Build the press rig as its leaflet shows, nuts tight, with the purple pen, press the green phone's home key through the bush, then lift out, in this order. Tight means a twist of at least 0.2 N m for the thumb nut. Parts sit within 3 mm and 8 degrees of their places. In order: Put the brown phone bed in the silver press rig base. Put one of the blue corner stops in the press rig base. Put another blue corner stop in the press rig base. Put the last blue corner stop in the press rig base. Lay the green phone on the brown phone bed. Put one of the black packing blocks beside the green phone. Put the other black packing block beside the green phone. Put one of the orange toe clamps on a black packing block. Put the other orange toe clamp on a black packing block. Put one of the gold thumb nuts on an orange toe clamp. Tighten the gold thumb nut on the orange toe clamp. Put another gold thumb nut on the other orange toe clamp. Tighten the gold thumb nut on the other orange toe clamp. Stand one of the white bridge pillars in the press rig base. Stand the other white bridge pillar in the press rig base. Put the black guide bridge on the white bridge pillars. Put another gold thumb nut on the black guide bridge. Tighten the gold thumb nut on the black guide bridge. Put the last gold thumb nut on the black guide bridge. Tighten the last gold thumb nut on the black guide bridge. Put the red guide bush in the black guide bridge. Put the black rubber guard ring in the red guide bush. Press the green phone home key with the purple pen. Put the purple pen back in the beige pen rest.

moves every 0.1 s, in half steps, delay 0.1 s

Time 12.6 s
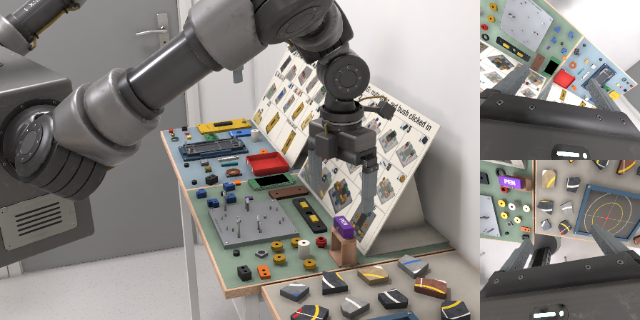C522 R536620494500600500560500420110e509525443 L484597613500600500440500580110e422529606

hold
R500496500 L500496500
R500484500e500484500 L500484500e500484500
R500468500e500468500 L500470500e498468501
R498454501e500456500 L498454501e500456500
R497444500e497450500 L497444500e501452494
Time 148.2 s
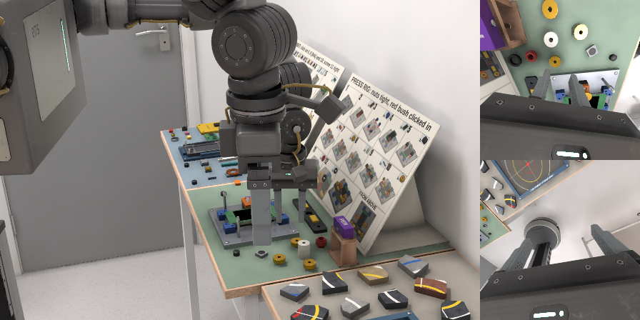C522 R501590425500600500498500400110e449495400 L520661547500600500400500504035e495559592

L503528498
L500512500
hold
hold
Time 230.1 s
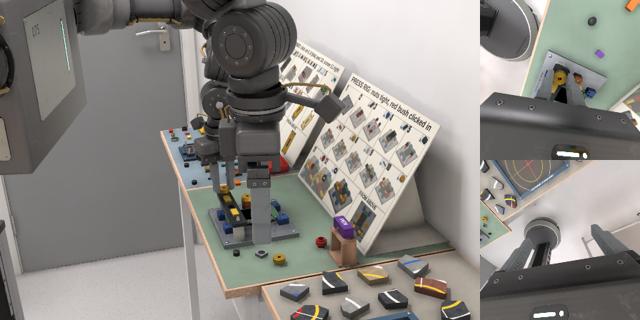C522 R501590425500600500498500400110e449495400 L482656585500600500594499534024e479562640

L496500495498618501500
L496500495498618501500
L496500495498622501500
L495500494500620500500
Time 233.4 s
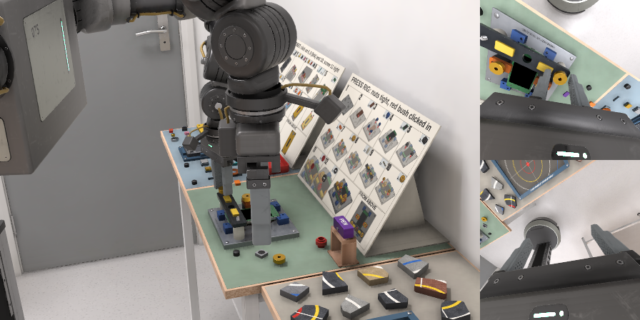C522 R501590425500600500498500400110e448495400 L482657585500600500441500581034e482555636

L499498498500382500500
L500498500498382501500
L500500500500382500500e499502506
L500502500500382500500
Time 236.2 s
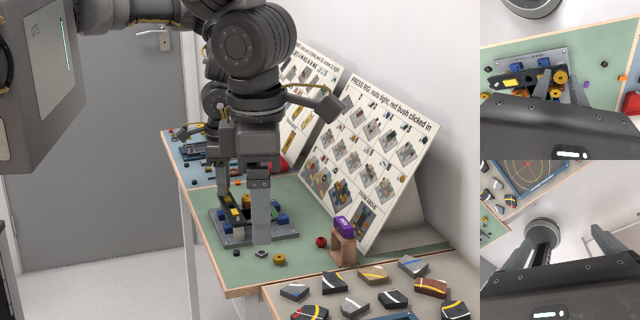C522 R501590425500600500498500400110e449495400 L482657585500600500515500599034e479564640

L499500498500502500466
hold
L500500500500500500500
hold
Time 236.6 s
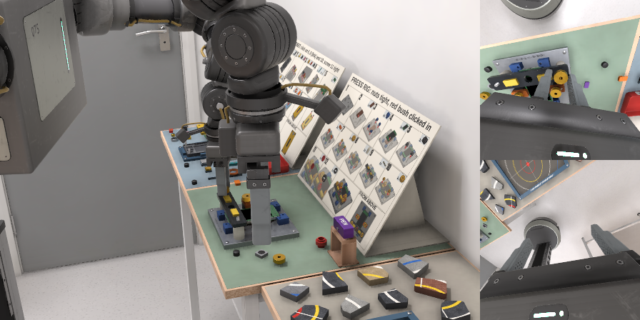C522 R501590425500600500498500400110e449495400 L482657585500600501515499599025e479564640

hold
hold
L500500497500518500500
L500500497500560500500
L500500497498596501500
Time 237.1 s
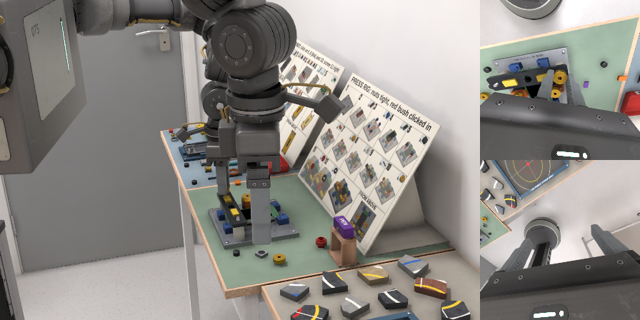C522 R501590425500600500498500400110e449495400 L482657585500600501523499597024e479564640

L500500497500616500500e504488499
L500500497500620500500
L499500498500618500500
L499500498500618500500
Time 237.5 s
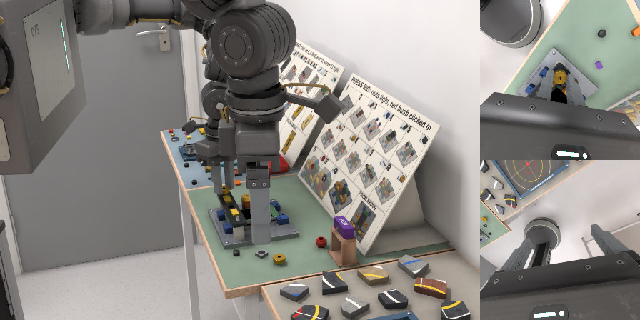C522 R501590425500600500498500400110e448495400 L482657585500600500585500552024e480563640

L499500498500618500500
L500500497500620500500e505488496
L500500497500618500500
L500500497500618500500
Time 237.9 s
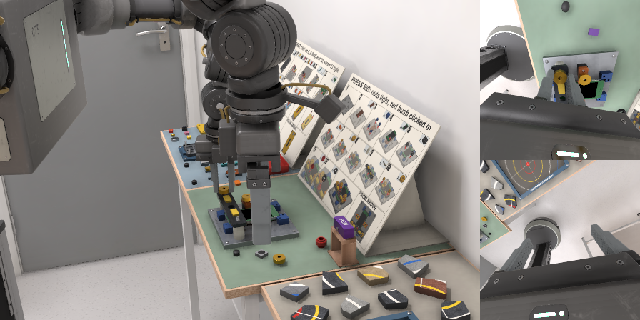C522 R501590425500600500498500400110e449495400 L482657585500600500596500473024e480561639

L500500497500618500500
L500500497500620500500
L500500497500618500500e504492495
L500500497500618500500
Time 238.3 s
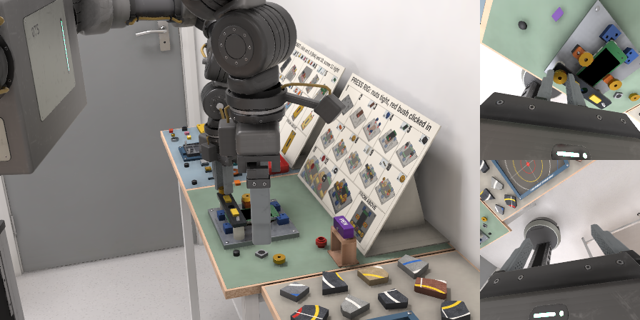C522 R501590425500600500498500400110e449495400 L482657585500600500545500411024e480560639

L500500497500618500500
L500500497500618500500e504492495
L499500498500618500500
L499500498500618500500
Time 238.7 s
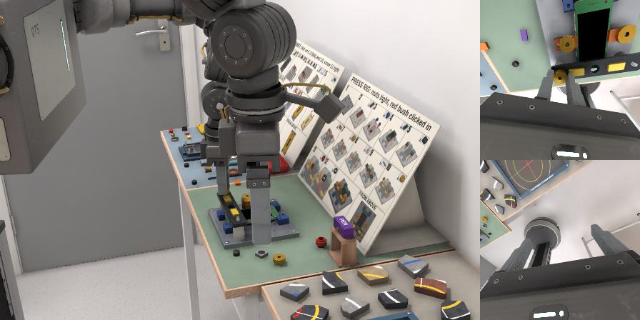C522 R501590425500600500498500400110e449495400 L482657585500600500465500406024e481559638

L499500498500616500500e504490495
L499500498500618500500
L499500498500620500500
L500500497500618500500
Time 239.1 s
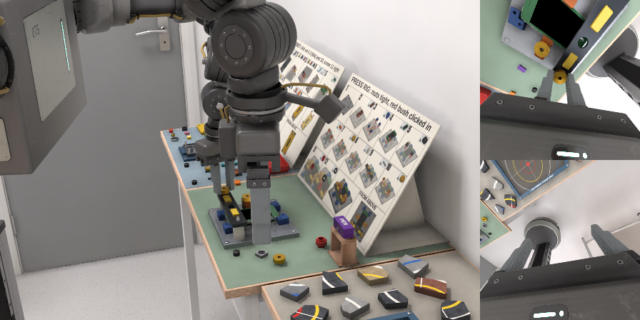C522 R501590425500600500498500400110e448495400 L482657585500600500412500452024e481557638

L500500497500618500500e506488491
L500500497500618500500
L500500497500620500500
L499500498500618500500
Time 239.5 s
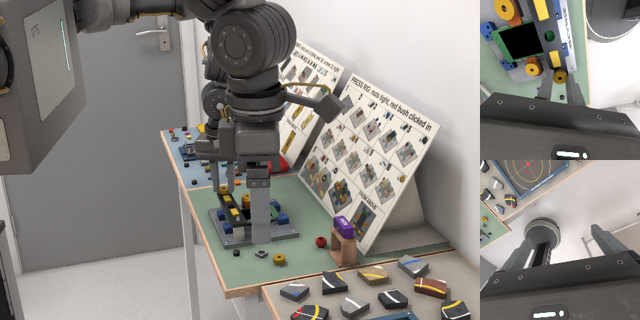C522 R501590425500600500498500400110e448495400 L482657585500600500405500532024e482555637

L499502498500618500500
L500500497500600500500
L500500497500560500500
hold
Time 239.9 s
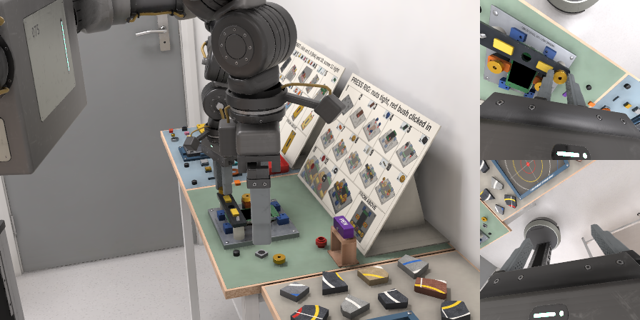C522 R501590425500600500498500400110e448495400 L482657585500600500461500592024e483555636

hold
L500500500500500500500
hold
hold
hold
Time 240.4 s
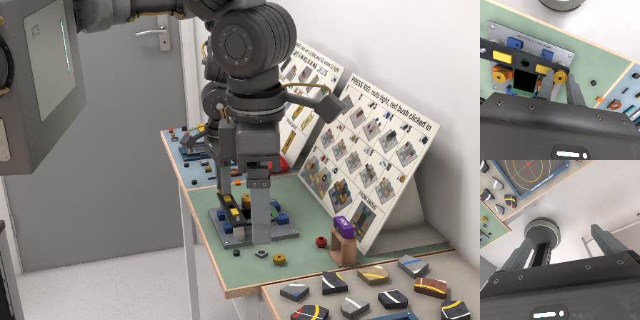C522 R501590425500600500498500400110e448495400 L482657585500600500464500593024e482555636

L500500500500498500515
L500500500500500500510
L500500500500500500500
hold
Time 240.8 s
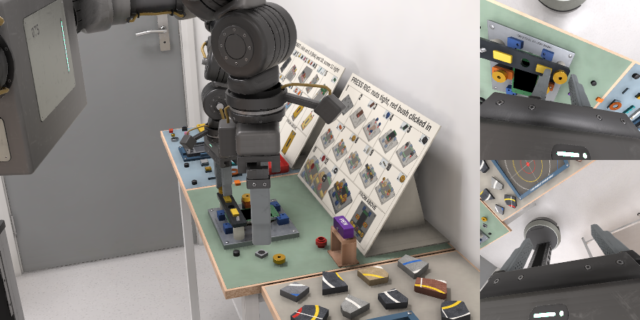C522 R501590425500600500498500400110e448495400 L482657585500600500464500593034e482555636

hold
L500500500500472500500
L499500498500428500500
L499500498500394500500
